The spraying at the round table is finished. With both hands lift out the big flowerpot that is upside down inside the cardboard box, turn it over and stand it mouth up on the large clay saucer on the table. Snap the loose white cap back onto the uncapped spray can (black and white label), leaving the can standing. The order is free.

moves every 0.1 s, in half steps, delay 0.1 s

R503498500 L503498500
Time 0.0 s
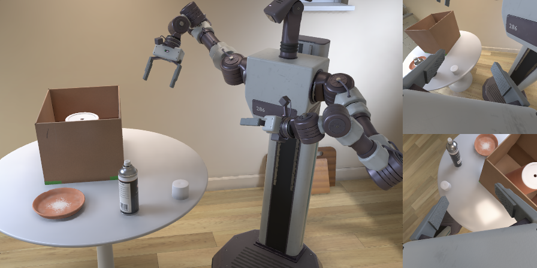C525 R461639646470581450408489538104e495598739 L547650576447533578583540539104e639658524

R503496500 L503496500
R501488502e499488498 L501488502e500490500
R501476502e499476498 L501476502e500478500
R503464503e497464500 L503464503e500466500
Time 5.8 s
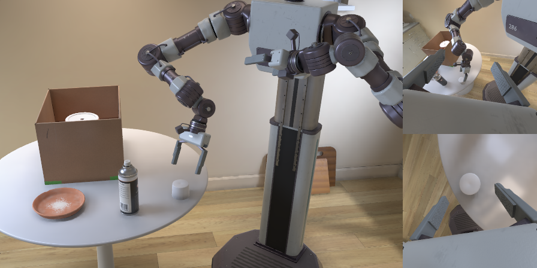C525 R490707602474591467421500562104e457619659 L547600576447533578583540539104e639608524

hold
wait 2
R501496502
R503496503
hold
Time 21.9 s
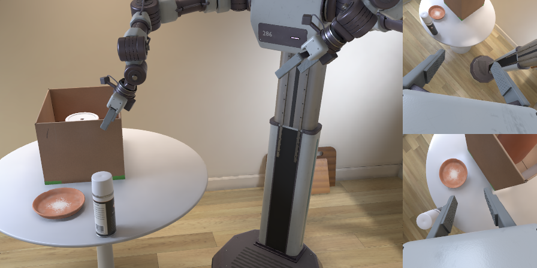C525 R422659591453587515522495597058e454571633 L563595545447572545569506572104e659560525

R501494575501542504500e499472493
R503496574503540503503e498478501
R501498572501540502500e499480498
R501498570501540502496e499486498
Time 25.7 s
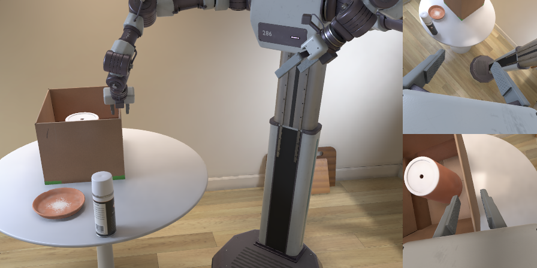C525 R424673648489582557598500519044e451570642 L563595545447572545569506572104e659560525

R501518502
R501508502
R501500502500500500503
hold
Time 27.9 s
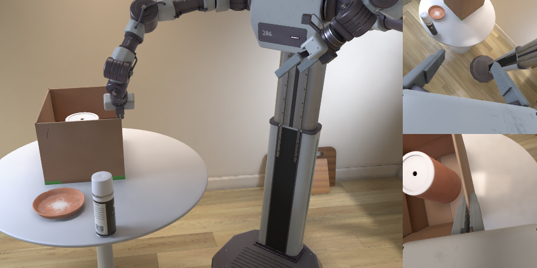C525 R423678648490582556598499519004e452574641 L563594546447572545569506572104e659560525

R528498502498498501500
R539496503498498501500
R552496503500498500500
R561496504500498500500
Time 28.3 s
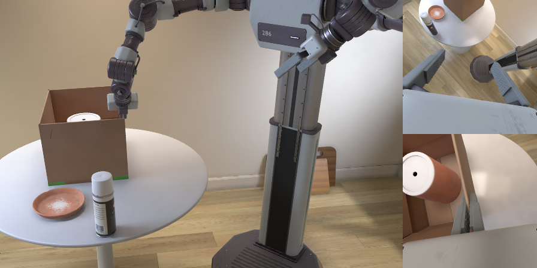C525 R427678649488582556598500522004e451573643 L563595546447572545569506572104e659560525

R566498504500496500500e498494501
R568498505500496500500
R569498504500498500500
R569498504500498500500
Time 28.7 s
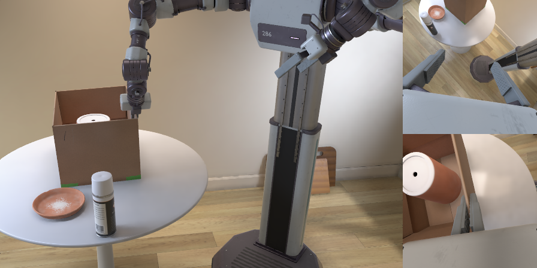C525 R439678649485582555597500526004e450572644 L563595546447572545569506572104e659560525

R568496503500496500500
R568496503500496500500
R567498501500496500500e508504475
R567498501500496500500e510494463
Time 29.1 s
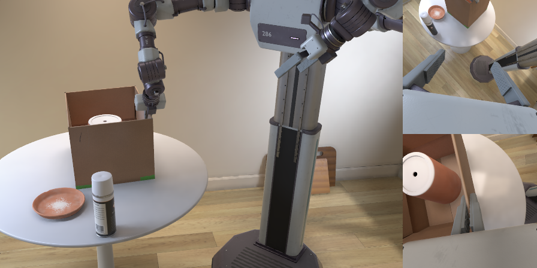C525 R452678649483582555595500530004e451573643 L563594546447572545569506572104e659560525

R568496500500496500500e513502460
R568496500500496500500e514510464
R567496501500494500500e516510460
R565498500500494500500e520502449
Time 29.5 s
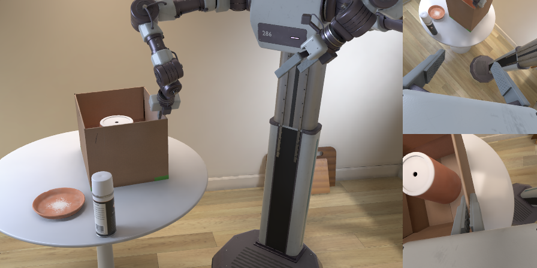C525 R464678649481582554594500534004e453574637 L563595545447572545569506572104e659560525

R567496498500494500500e524506445
R567496498500494500500e527512448
R567496498500494500500
R566496497500494500500e534514445
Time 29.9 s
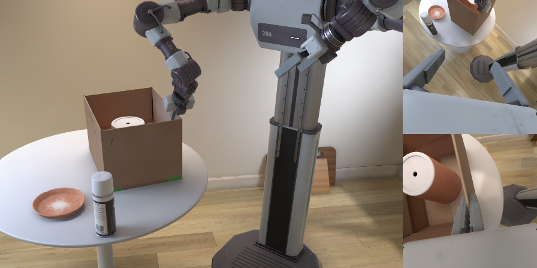C525 R477678649478582553592500538004e458576627 L563595546447572545569506572104e659560525

R566496497500492500500e542510435
R564496495500492500500e546514437
R566496494500492500500e547520444
R566496494500492500500e550520444
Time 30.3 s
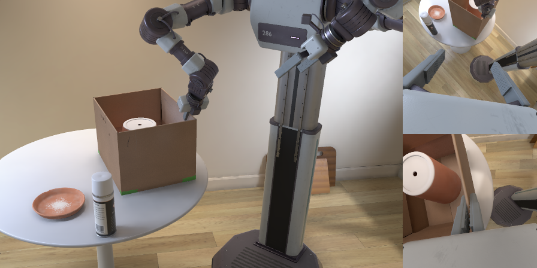C525 R489678649476582552590500543004e465579616 L563595546447572545569506572104e659560525

R567496496500492500500e561512435
R564496495500492500500e566510436
R566496494500492500500e566514444
R564496492500492500500e565518453
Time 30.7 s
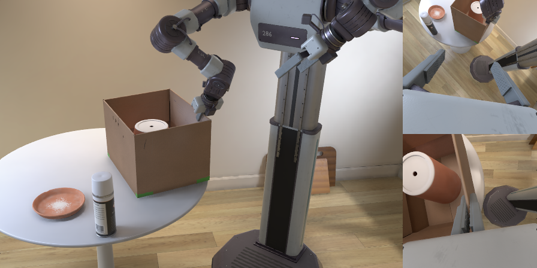C525 R502678647473582551588500547004e477583604 L563595545447572545569506572104e659560525

R564496492500492500500e569516455
R563496494498490501500e582504446
R563496494498490501500e584502450
R563496491498490501500e577508461
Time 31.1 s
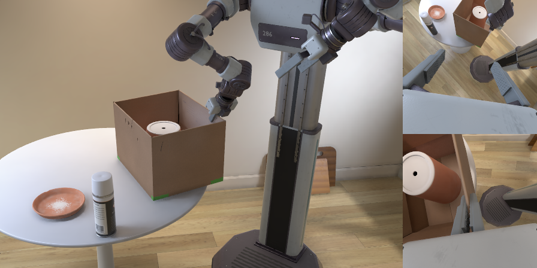C525 R515678646471582550586500551004e491586594 L564594545447572545569506572104e659560525

R562496489500492500500e572510470
R558496490500492500500
R549496493498492501500
R540496495498492501500
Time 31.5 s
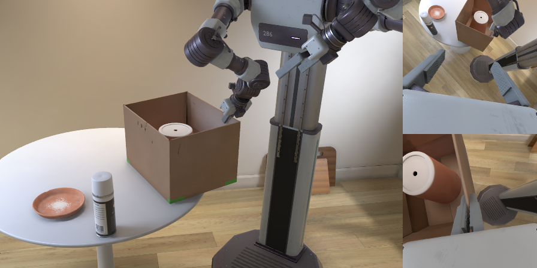C525 R527678644469582548583499555004e505588588 L564595545447572545569506572104e659560525

R529496497
R517496499
R508496501
hold
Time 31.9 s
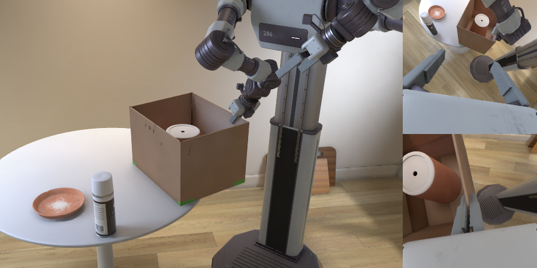C525 R533678643467582547582499558004e513590586 L564595545447572545569506572104e658560525

hold
hold
hold
R503496500498498501532
hold
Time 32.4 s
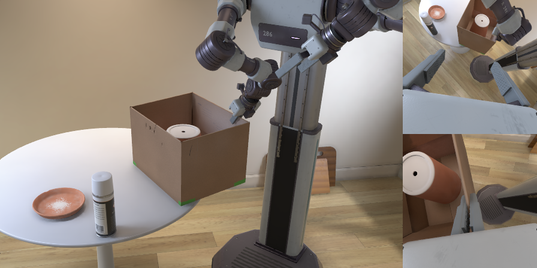C525 R534678643467582547582499558004e513590586 L564595545447572545569506572104e659560525

R500498500
hold
hold
hold
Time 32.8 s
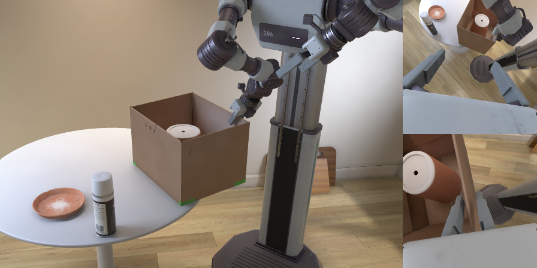C525 R534678642466582547581500558029e514590586 L564595545447572545569506572104e658560525

hold
hold
hold
hold
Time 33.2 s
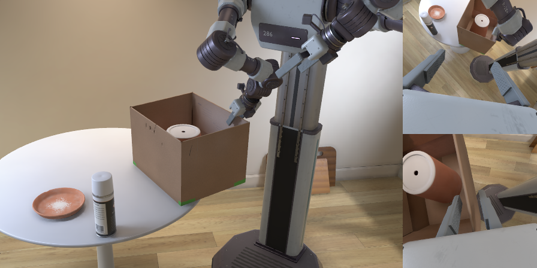C525 R534678642466582546581500558036e514590586 L564595545447572545569506572104e658560525

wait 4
R498500504
hold
R498500504
hold
hold
R500490503500500500505
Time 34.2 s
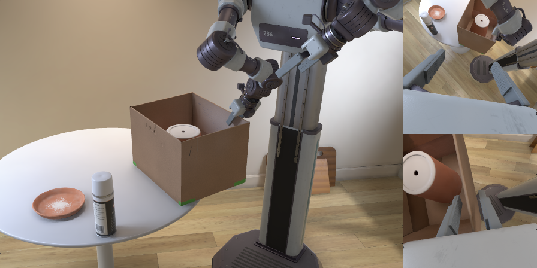C525 R534678642466582546581500558036e514590586 L564595545447572545569506572104e658560525

R500478503500500500508
R498460501
R496444501500500500507
R485436497500496500500e489434481
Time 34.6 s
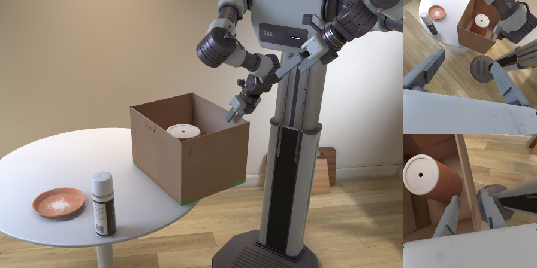C525 R533672642466582546581500558046e513587585 L564595545447572545569506572104e658560525

R469436492499492498500e490414479
R448448482500486497500e474412488
R427462473500482497496
R408476466500476497500
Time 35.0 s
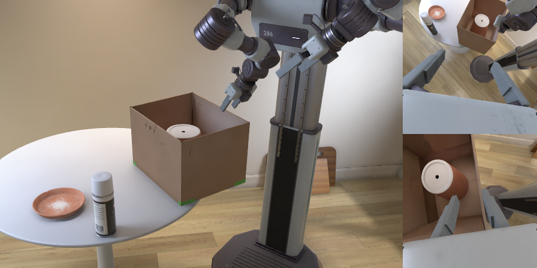C525 R526661639464583544577499564048e511572581 L564595545447572545569506572104e658560525

R397486462500472497494e433442520
R391490459500470497500e434442524
R394490456499472498496
R393488454497470497500
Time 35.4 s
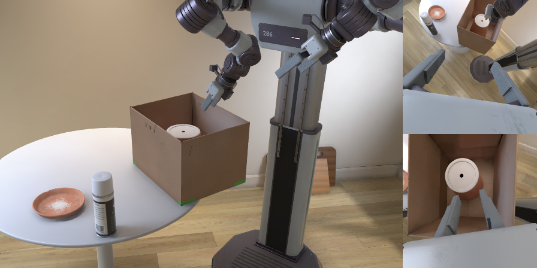C525 R506658631459583537564497577039e498561585 L563595545447572545569506572104e658560525

R394488456497470497496
R391490456499468496500
R393490457499468496497e428454561
R391490456497468497500
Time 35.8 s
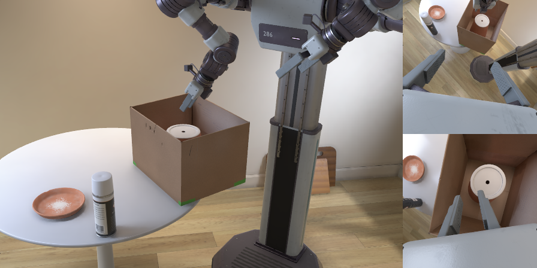C525 R484656621455585527546496589031e482552595 L564595545447572545569506572104e659560525

R394488456497468497496
R396490455497468497500
R396488455497468497496e428486595
R396490455497466497500e429502602
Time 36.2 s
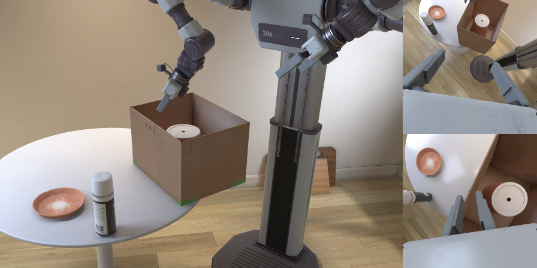C525 R463654611452586516526496597024e468544609 L564595545447572545569506572104e659560525

R396490455499466496497e436512604
R396490455497468497500e445520602
R399490455497468497496e452536601
R397488453497468497500e461542593
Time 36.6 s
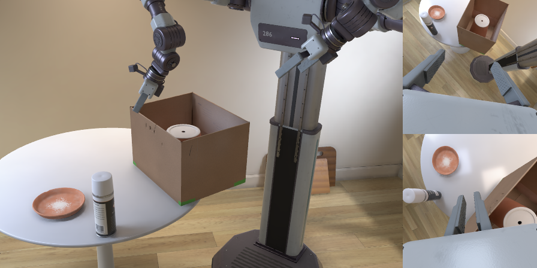C525 R442652602452588505504496600017e455545630 L564594545447572545569506572104e659560525

R397488453497468497496e474536577
R397490453497468497500e484534558
R400490454497468497500
R401490455497470497500
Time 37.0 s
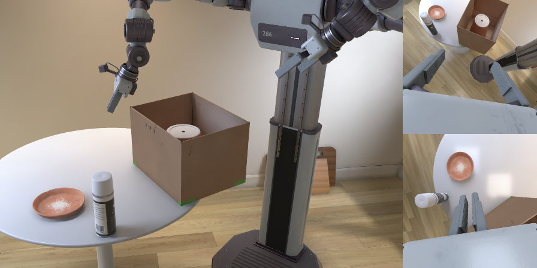C525 R421650593455589495482497598011e449552646 L563595546447572545569506572104e659560525

R402488452497470497496
R403488451497470497500
R405488450497470497494
R416490456497472497500
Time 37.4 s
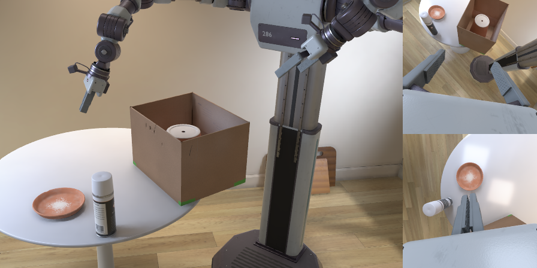C525 R400648584459590486463498593002e449554646 L563594546447572545569506572104e659560525

R429492463497478497500
R451494473497484497500
R473494481497490500500
R492496491498494501500
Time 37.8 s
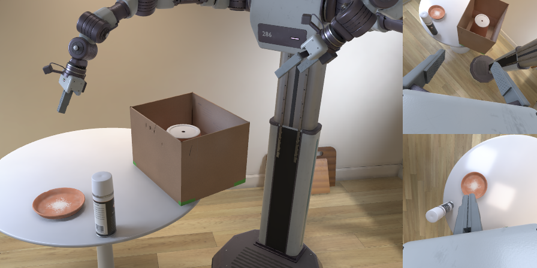C525 R386647577464591480450500587000e452558635 L563595545447572545569506572104e659560525

R502496496
L503498503
hold
hold
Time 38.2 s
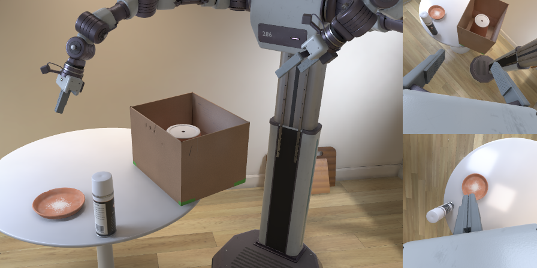C525 R385647576464591478449500586000e453559633 L564594546447572545569506572104e659560525

hold
hold
R507498502
R508496504
hold
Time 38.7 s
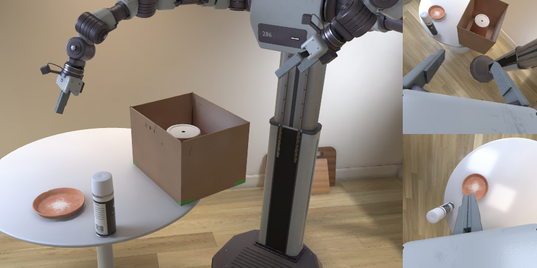C525 R385647576464591478449500586000e453559633 L563594545447572545569506572104e659560525

hold
hold
R504500502 L501500502
R504506502 L501506502
R503516503e505526488 L503516503e497516500
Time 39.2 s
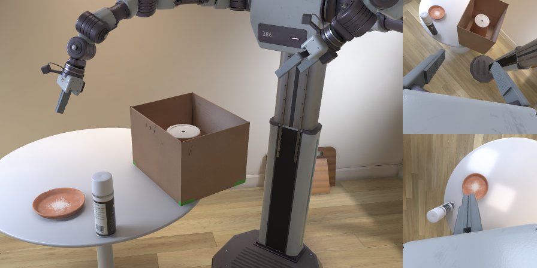C525 R386647576464591478449500586000e453558634 L563594545447572545569506572104e659560525

R503526503e504538489 L503528503e497528500
R503536503e505546490 L503536503e496540498
R503542503e505552490 L501544502e495548497
R503552503e505558488 L501552502e496552498
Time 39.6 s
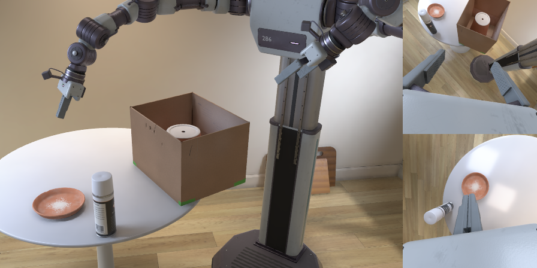C525 R386652576464591478449500586000e453564633 L564600546447572545569506572104e659565525

R503556503e505558488 L501556502e496552498
R504552502e505558488 L501552502e496552498
R504548502e504556489 L501550502e496552498
R503546503e505554490 L503546503e496550498
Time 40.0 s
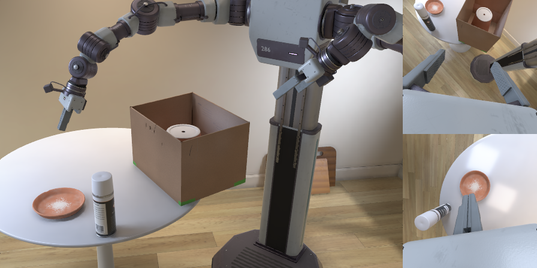C525 R386663576464591479449500586000e453575633 L563611545447572545569506572104e659576526

R503544503e505554490 L503546503e496550498
R504544502e505554490 L503544503e495550497
R503544503e505554490 L501546502e495548497
R503546503e505554490 L500548503e495550497
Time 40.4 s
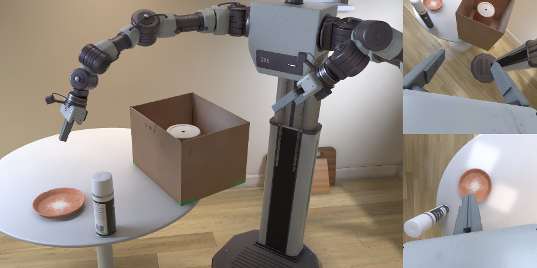C525 R386673576464591478449500586000e453585633 L564621545447572545569506572104e659586526

R503548503e504556489 L500550503e496550498
R504548502e505554490 L501548502e496550498
R504546502e505554490 L503546503e496550498
R504544502e505554490 L503546503e496552498
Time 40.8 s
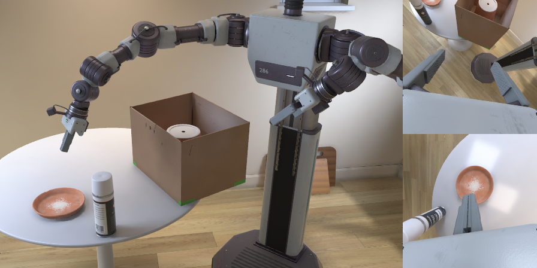C525 R386683576464591479449500586000e453595633 L563631545447572545569506572104e659595526

R503546503e505554490 L503548503e496550498
R503548503e505556490 L501548502e496550498
R503548503e505556490 L501548502e496550498
R503544503e504552492 L501544502e495548497
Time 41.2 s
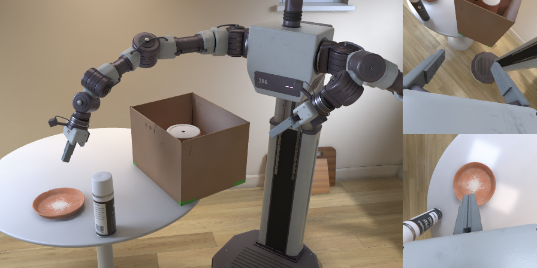C525 R386693576464591478449500586000e453604633 L564641546447572545569506572104e659605526

R503542503e504550492 L501542502e495548497
R504536502e502548493 L501538502e495546497
R503530503e502540493 L501530502e492540496
R503518503e504528492 L501520502e493528498
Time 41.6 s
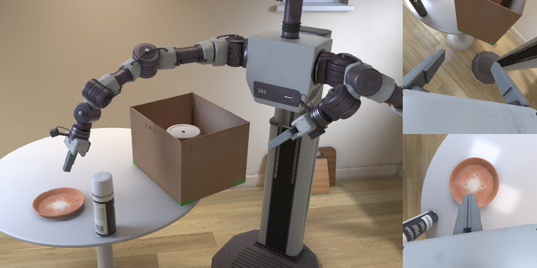C525 R386702576464591478449500586000e453614633 L563650545447572545569506572104e659615526

R503508503 L503510503
hold
L503502503
R503500503
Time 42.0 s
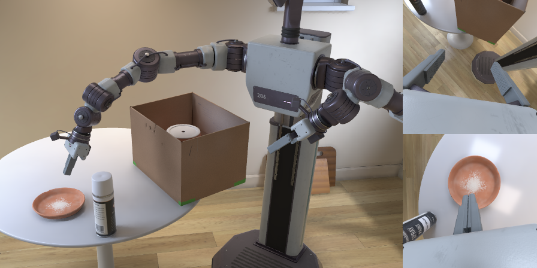C525 R386704576464591478449500586000e453617633 L564652545447572545569506572104e659618525

hold
hold
R504512502
R503526500
R502548499
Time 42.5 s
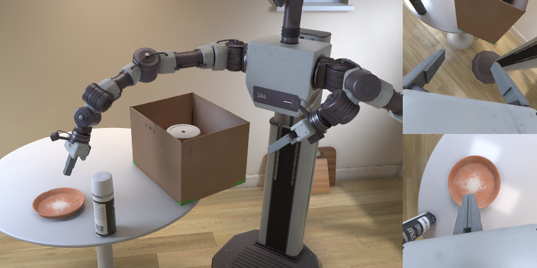C525 R386705576464591478449500586000e453617633 L563652545447572545569506572104e659618525

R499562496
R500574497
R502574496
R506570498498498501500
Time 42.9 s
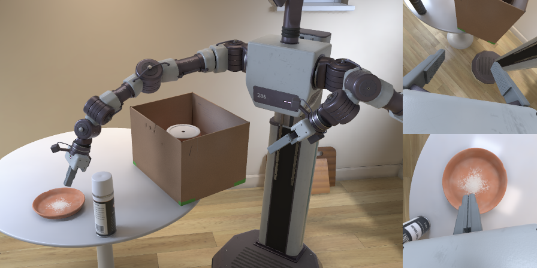C525 R385717575464591479449500586000e456628627 L563652545447572545569506572104e659618525

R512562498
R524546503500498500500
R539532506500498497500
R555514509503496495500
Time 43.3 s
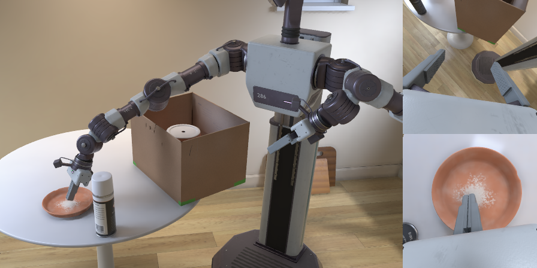C525 R387731574464591478448500585000e463641621 L564653545447572545569506572104e659618525

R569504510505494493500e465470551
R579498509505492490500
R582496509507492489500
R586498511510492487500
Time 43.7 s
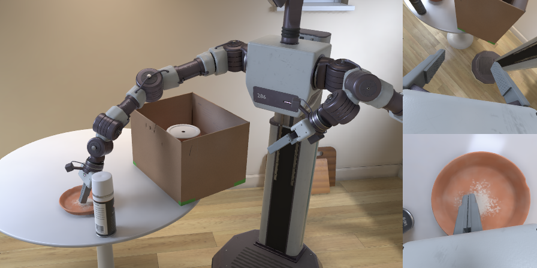C525 R399733576469593479445500583000e455634632 L564653546447572545569506572104e659618525

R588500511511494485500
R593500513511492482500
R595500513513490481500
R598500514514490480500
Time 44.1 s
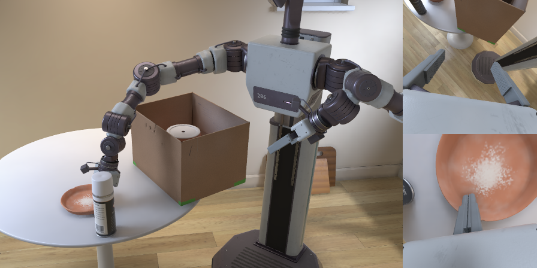C525 R416733577479596484440500580000e453630637 L564653545447572545569506572104e659618525

R598500514516490481500
R597500512516490481500
R596500511516488481500
R591500512516488481500
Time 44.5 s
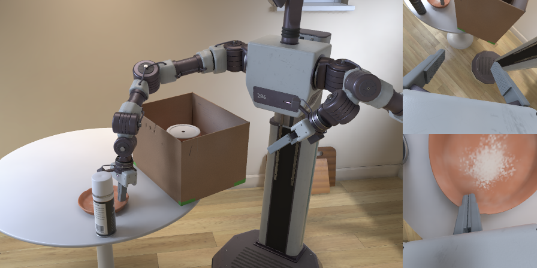C525 R435733580492599493435500576000e453629635 L563653545447572545569506572104e659618525

R587500513517488483500
R576498512514490486500
R562498508511492488500
R538496507506494492500
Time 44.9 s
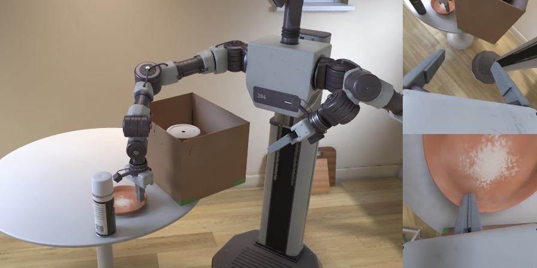C525 R452733581503600503429500570000e455629630 L564653545447572545569506572104e659618525

R520492504
R495478504500502500500
R479462500500504500500
R470442499500504500500
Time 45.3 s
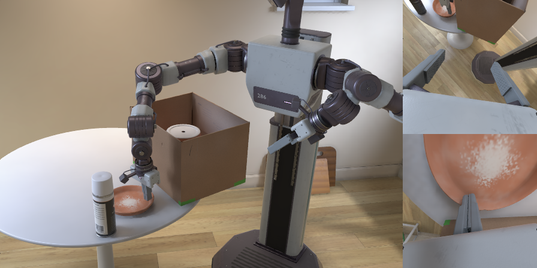C525 R457731582506600506427500569000e455628629 L564653545447572545569506572104e659618525

R472426498500504500500e496448498
R475418498500504500500e497436497
R476416499500504500500e497436497
R476416499500504500500e500438497
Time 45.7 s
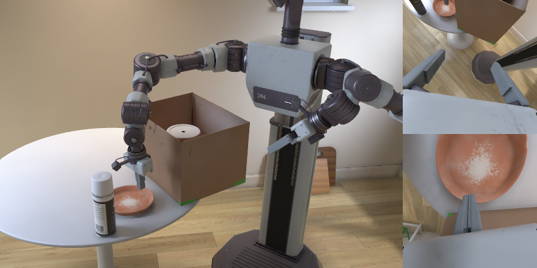C525 R451718581506600506429500571000e454619630 L564653545447572545569506572104e659618525

R477420501e505440496
R482436500500502500500e508452491
R490458501502502499500e508476488
R494476500
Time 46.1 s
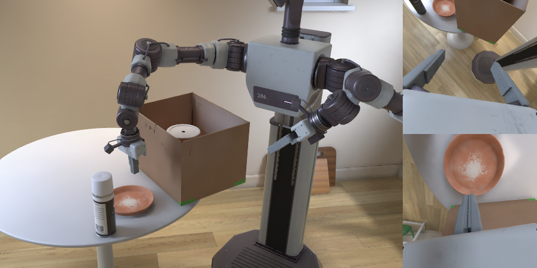C525 R446703581506600505431500572000e454607631 L564653546447572545569506572104e659618525

hold
hold
R501498502
hold
hold
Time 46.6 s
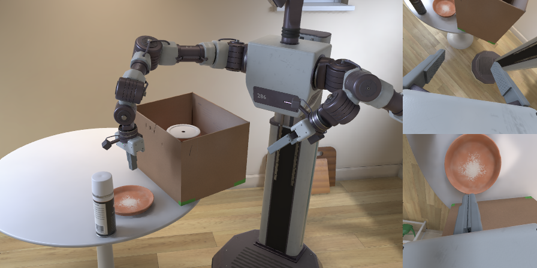C525 R445700581507600506431500573000e454605631 L564653545447572545569506572104e659618525

hold
R500498503
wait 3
R501492502497498500514 L496498508
R503484503493494501518 L492498515e493492495
R501472504487486500500 L484498527500498500500
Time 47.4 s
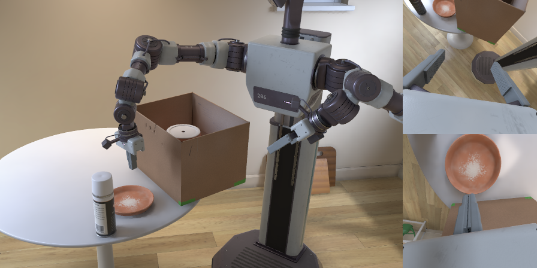C525 R445699581507600505431501572000e454605631 L563653546447572545569506572104e658618525

R504462507483480499536 L476496539
R502448509479474500500 L467494551499498498500
R504442507476472499540 L461494556497498497500
R505440506475470498540 L460494558499496498500
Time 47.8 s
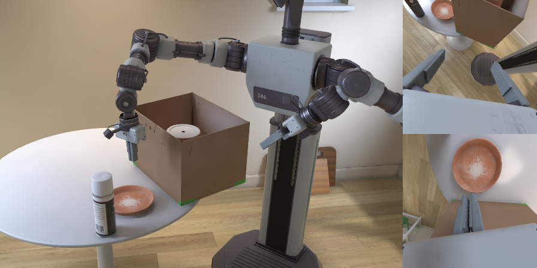C525 R446691582507600493421509560007e451601641 L558652554448573544568505573104e655618524

R506438508473470496540 L460496558499496498500
R506438508473470496540 L461494559
R506436508475468498540 L461494559499498498500
R506438508475468498540 L461494559499498498500
